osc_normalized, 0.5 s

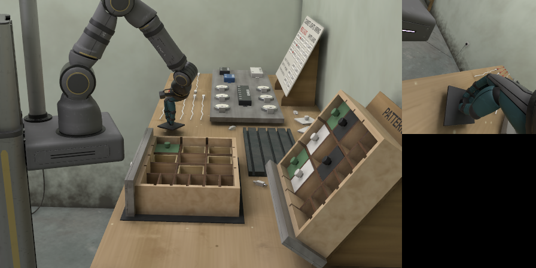R 375 108 44, 0 3 -100, -8 100 3, 9, tips 13 27 104, 17 50 105, 3 48 105. Base. Camera -85 -1601 593, 30 90 -32, 95 -31 1

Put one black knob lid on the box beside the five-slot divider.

[-0.005, -0.058, 0.405, -0.001, 0.000, -0.114, 1.00, -0.006, -0.003, 0.000, 0.000, 0.000, 0.000, 0.000, 0.000, 0.000, 0.000, 0.000, 0.000]
